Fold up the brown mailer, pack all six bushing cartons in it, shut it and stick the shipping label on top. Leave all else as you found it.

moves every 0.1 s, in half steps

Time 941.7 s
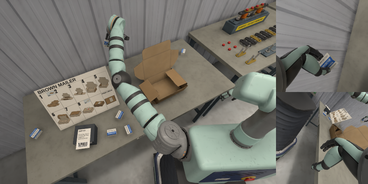C556 R639697367499600500400499503055t513506605i518573605m503574605e711654315 L448637435453588492515499401027t513482604i517442605m503442606e477624347

L501496494
hold
R499496497
hold
hold
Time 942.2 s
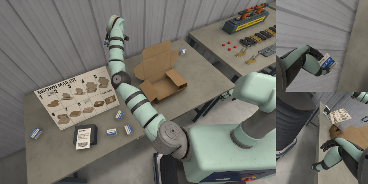C556 R639697367499600500400499503055t513506605i518573605m503574605e711654315 L448637435453588492515499401027t513482604i517442605m503442606e477624347

Lt500473491 B500501501
B498507510
B493519527
B489530544
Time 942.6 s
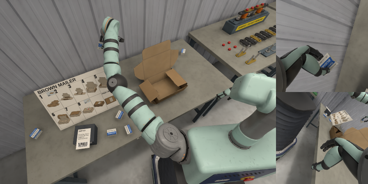C556 R633698368498600500400498499055t513506605i518573605m503574605e705654318 L441636429453588490519499402027t512482604i517442605m503442606e470624341

B486537554
B485539555
B487534549
L516490499 B491525536
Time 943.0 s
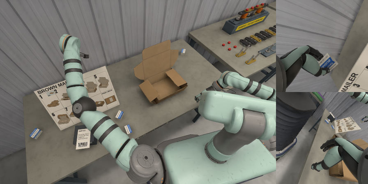C556 R598696366500600500401500483055t513506605i518573605m503574605e681654330 L397638394457589483535499406027t511482604i517442605m503442606e445624314

B496513518
B499509513
B498518524
L494500495500500500500 B496532540
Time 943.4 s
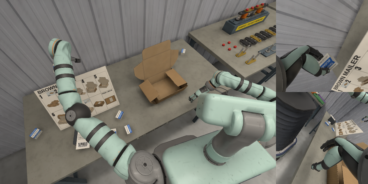C556 R586698367498600499403498475055t513506605i518573605m503574605e670654335 L385635380456587479542499409027t511482604i517442605m503442606e436624304

B495541551
B495544554
B495539548
B496528534
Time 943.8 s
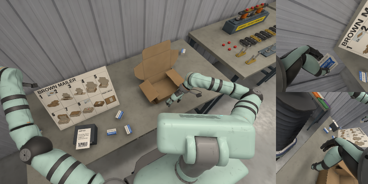C556 R548696359501600500408501460055t513506605i518573605m503574605e641654343 L346639339462589474556499417027t511482604i517442605m503442606e414624275

Lt503473491m501510496 B499513516
hold
hold
hold
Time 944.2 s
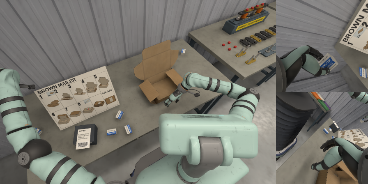C556 R549697360499600499409499459055t513506605i518573605m503574605e635654344 L348636339461588472557499418027t511482604i517442605m504442606e411624271

hold
hold
hold
hold
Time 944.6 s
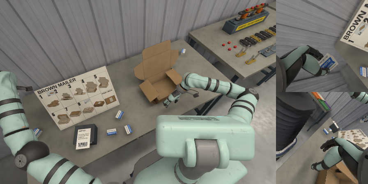C556 R547697359500600500409500459055t513506605i518573605m503574605e635654344 L346637337461588473557499418027t511482604i517442605m504442606e410624270

hold
hold
R475496487 Lt504473491i500517495
R447496472
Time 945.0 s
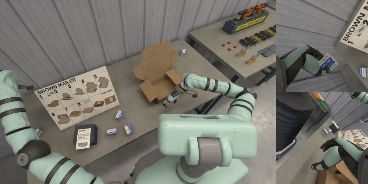C556 R544697358499600500409499459055t513506605i518573605m503574605e634655345 L347637338461588473557499418027t512482604i518442605m504442606e410624270

R431498464
R424500460
R419498460
R417494457
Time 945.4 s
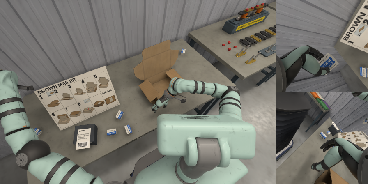C556 R526697350500600500409500459055t513506605i518573605m503574605e620662353 L346637338461588473557499418027t512482604i518442605m504442605e410624270

R416494454e412534531
R416496454e408532525
R414496453e406526521
R413498450502502501500e400524516
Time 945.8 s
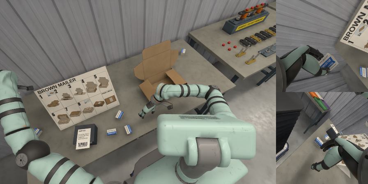C556 R506697339500600500409500459055t513506605i518573605m503574605e600668360 L346637337461588473557499418027t512482604i518442605m504442605e410624270

R412498452
R413496455
R417496455
R425496454
